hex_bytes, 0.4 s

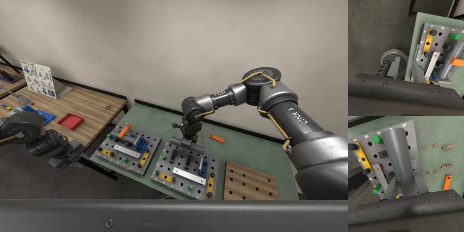R 73 617 286, 0 100 0, 35 0 94, 42. L -449 584 184, 0 100 0, 42 0 91, 32. Base. Head 0 51. Camera 811, 0 78 63, 100 0 0

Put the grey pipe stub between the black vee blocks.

8536069AC800800800BE6800800800800800800B5C800800800800800
